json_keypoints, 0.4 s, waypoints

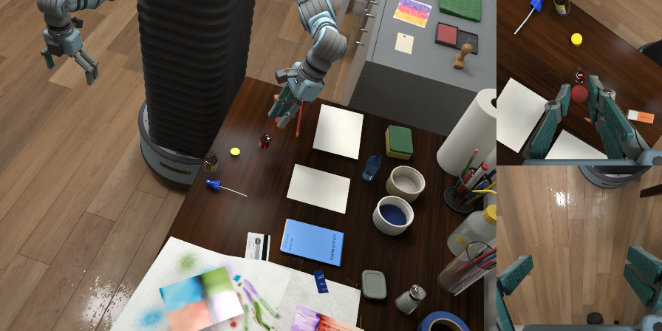R 454 -212 778, 0 0 -100, 0 100 0, 120. L 458 400 866, 20 -28 -94, -81 -58 0, 24. Camera 1280 483 1712, -60 -11 -79, -31 95 11
{"right": {"points": [454.2, -211.6, 898.2, 454.2, -281.6, 778.3, 454.2, -141.7, 778.2]}, "left": {"points": [434.4, 433.5, 978.4, 440.2, 387.4, 865.5, 476.2, 413.2, 865.5]}}

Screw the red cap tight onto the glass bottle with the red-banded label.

{"right": {"points": [454.4, -211.8, 897.9, 454.4, -281.8, 778.0, 454.4, -141.9, 777.9]}, "left": {"points": [445.0, 411.9, 963.4, 460.7, 372.9, 850.6, 477.0, 384.5, 850.6]}}
